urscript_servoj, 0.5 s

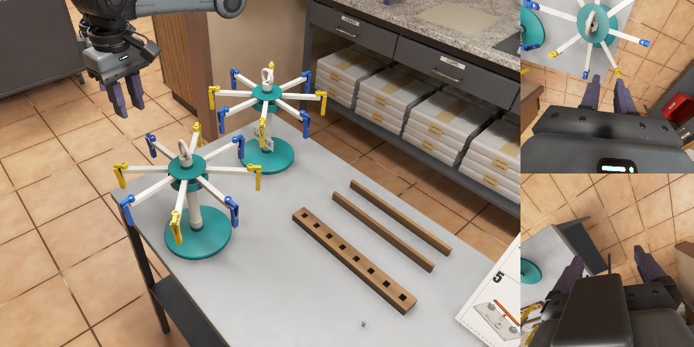R joints 29 -2 -4 75 2 -98 2, 608 -210 1023, 10 0 -100, 0 -100 0, 94. L joints 106 23 -121 79 -68 19 81, 575 187 1161, 0 0 -100, 90 43 0, 28. Torso joints 696. Base. Camera 602 889 1594, -28 -68 -68, -92 39 0
servoj([0.5013, -0.0273, -0.0688, 1.3062, 0.0373, -1.7114, 0.0378]) # right
rq_move(0) # right
servoj([1.8518, 0.4010, -2.1150, 1.3845, -1.1933, 0.3314, 1.4216]) # left
rq_move(180) # left
set_torso([0.696])
set_base([0.000, 0.000, 0.0000])

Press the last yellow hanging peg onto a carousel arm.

halt
